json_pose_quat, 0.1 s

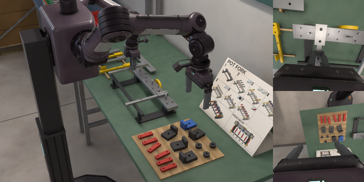R 383 -476 366, 0 0 -100, 0 100 0, 110. L 416 223 132, 0 0 -100, 2 -100 0, 15. Base. Camera -221 -1352 1084, 32 77 -55, 92 -40 -3
{"right": {"position": [0.383, -0.476, 0.366], "rotation": [0.001, 0.000, -1.000, 0.000], "gripper": 0.110}, "left": {"position": [0.416, 0.223, 0.132], "rotation": [0.001, -1.000, -0.009, 0.001], "gripper": 0.015}, "base": [0.000, 0.000, 0.000]}

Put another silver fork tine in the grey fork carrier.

{"right": {"position": [0.383, -0.476, 0.365]}, "left": {"position": [0.416, 0.169, 0.132], "rotation": [0.000, -1.000, -0.009, 0.001], "gripper": 0.000}}
